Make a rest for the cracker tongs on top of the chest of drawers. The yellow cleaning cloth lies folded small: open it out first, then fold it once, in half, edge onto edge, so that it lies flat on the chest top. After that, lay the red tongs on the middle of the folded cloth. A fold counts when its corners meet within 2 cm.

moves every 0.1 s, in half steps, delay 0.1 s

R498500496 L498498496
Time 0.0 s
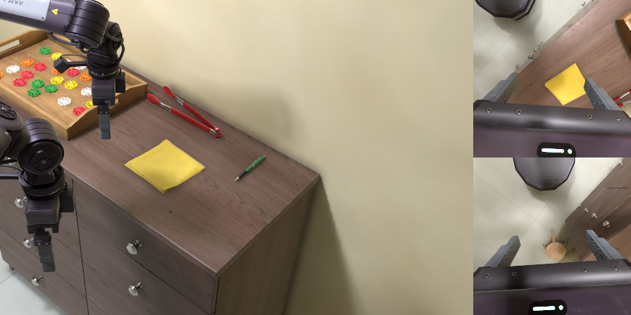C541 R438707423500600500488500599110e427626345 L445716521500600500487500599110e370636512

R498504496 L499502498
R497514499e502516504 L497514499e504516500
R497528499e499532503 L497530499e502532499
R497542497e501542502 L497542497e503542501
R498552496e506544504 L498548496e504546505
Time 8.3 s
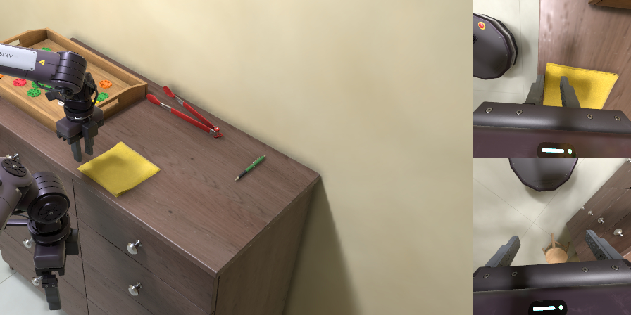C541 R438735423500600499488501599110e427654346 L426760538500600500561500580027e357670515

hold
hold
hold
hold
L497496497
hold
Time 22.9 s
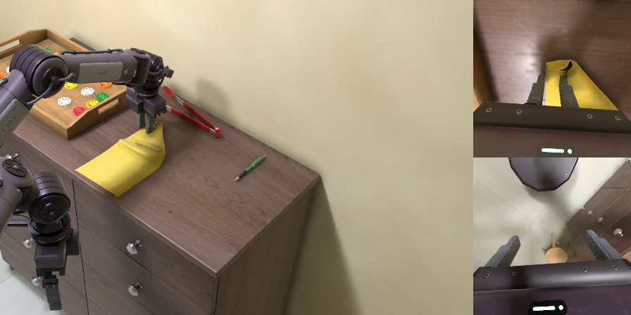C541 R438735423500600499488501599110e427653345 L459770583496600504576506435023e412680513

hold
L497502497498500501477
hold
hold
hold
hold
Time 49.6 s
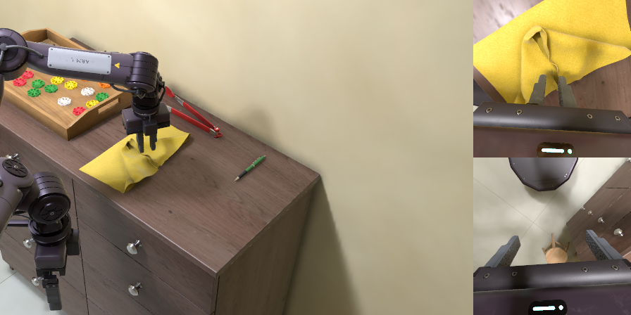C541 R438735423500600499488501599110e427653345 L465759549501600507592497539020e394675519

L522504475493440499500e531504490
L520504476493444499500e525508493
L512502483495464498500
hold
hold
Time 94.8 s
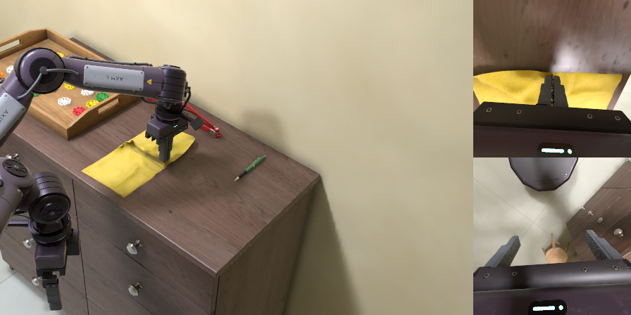C541 R438735423500600499488501599110e427653345 L476763545494600492439490421002e413678511

L516452550503464497500
L518448553505458496500e549534482
L510464537503468497500e547544487
L504484514502484499500e529528491
Le514512496
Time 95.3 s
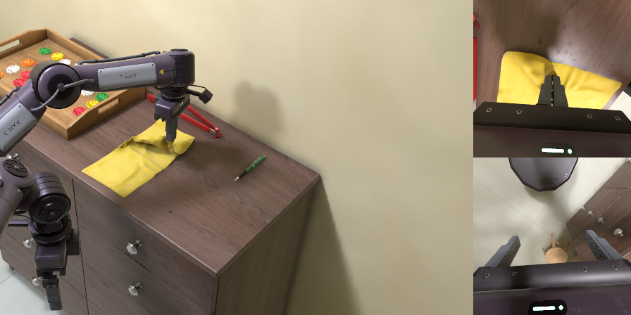C541 R438735423500600499488501599110e427654345 L480754556499600493463493407002e421683508

L496496495
hold
hold
hold
L497500497
L496500495
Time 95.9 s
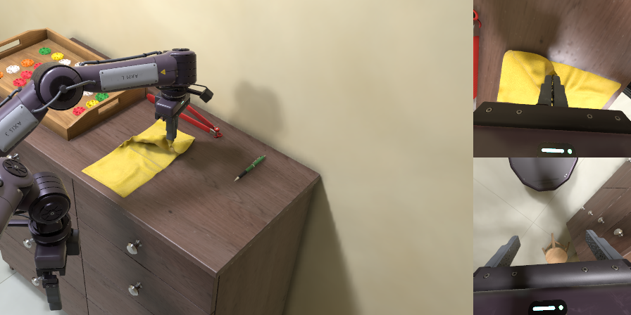C541 R438735423500600499488501599110e427653345 L480753556498600493464493407002e422684508

hold
hold
hold
hold
L497498497
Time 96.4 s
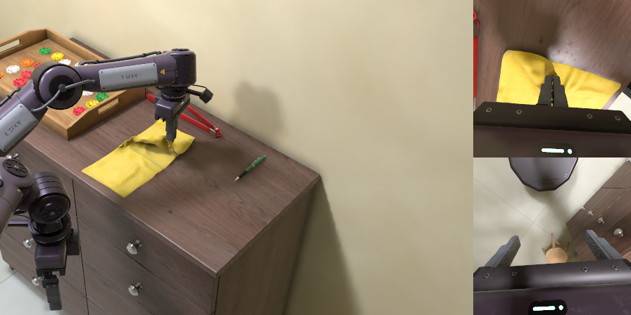C541 R438735423500600499488501599110e427653345 L480754556498600494464493407002e422684508

hold
hold
hold
hold
hold
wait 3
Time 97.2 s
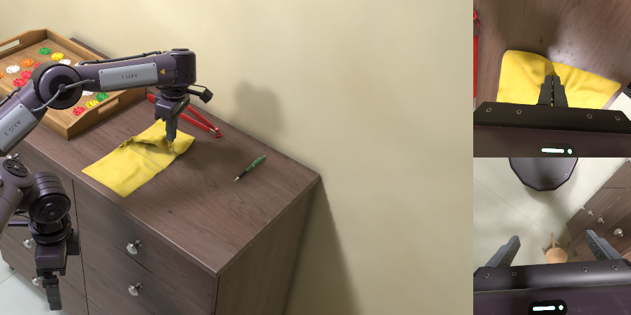C541 R438735423500600499488501599110e427653345 L480754556498600494464493407002e422684508

hold
hold
hold
hold
hold
hold
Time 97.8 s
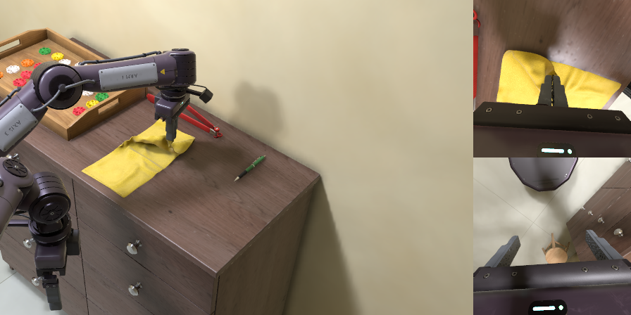C541 R438735423500600499488501599110e427653345 L480754556498600494464493407002e422684508

hold
hold
hold
hold
hold
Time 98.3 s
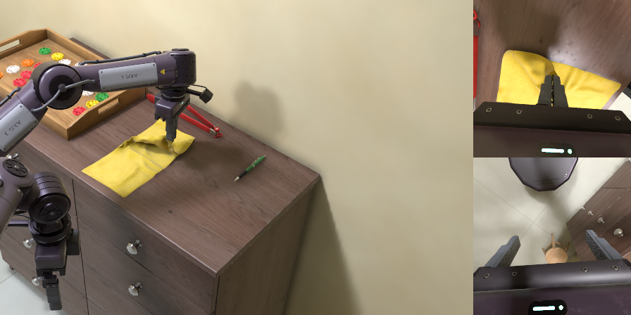C541 R438735423500600499488501599110e427653345 L480754556498600494464493407002e422684508

hold
hold
hold
hold
hold
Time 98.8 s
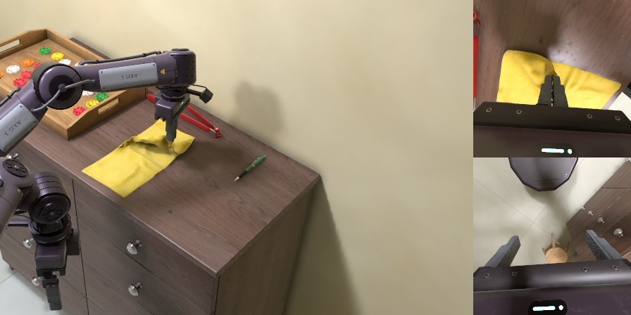C541 R438735423500600499488501599110e427653345 L480754556498600494464493407002e422684508

hold
hold
hold
hold
hold
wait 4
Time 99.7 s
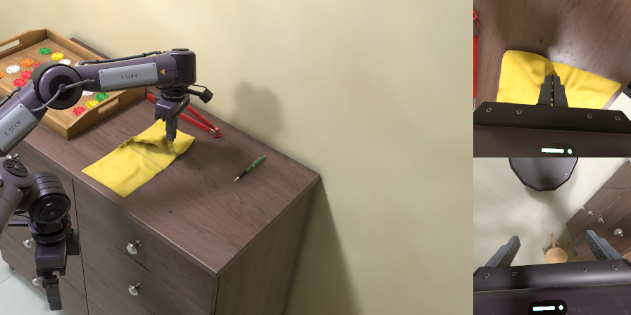C541 R438735423500600499488501599110e427653345 L480754556498600494464493407002e422684508

hold
hold
hold
hold
hold
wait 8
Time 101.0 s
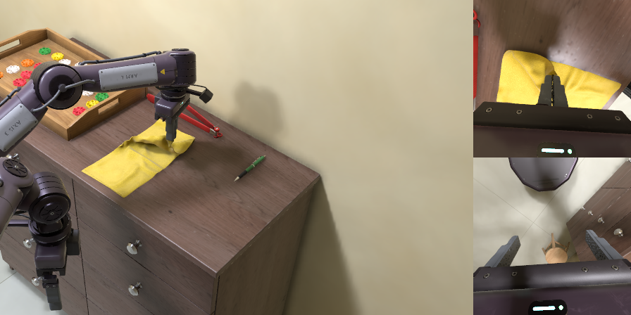C541 R438735423500600499488501599110e427653345 L480754556498600494464493407002e422684508

hold
hold
hold
hold
hold
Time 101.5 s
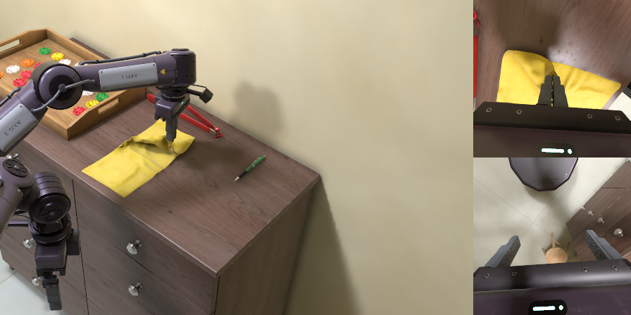C541 R438735423500600499488501599110e427653345 L480754556498600494464493407002e422684508

hold
hold
hold
hold
hold
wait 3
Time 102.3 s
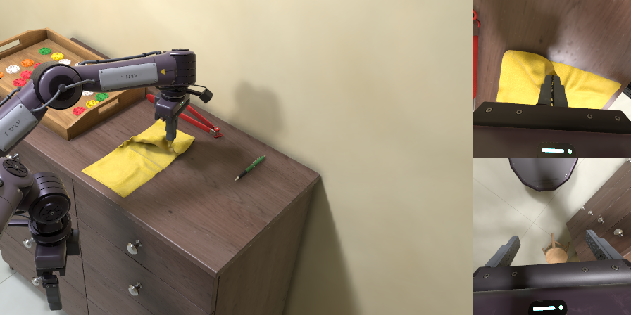C541 R438735423500600499488501599110e427653345 L480754556498600494464493407002e422684508

hold
hold
hold
hold
hold
